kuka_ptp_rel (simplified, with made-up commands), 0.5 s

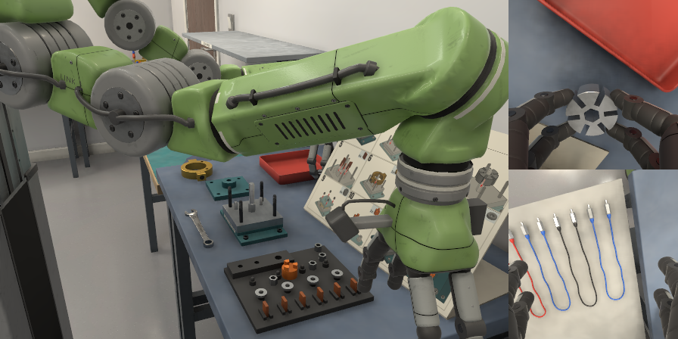R joints 35 5 60 42 129 137 3, 482 -476 170, 1 0 -100, 0 100 0, 126, tips 18 -74 147, 18 74 147, -18 74 147, -18 -74 147. L joints 3 28 11 54 147 111 7, 615 210 46, 5 -5 -100, 71 71 0, 34, tips 19 23 146, 18 -27 146, -18 -25 146, -18 22 145. Torso joints 844. Base. Camera 283 -794 481, 13 92 -38, 99 -14 -1

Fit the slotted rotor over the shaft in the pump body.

R: PTP_REL {A1 0.08, A2 -0.21, A3 0.19, A4 0.10, A5 -0.03, A6 0.09, A7 -0.14}
L: PTP_REL {A1 -1.30, A2 -12.10, A3 9.46, A4 10.68, A5 -6.67, A6 12.85, A7 -17.74}
L: GRIP(19.5)
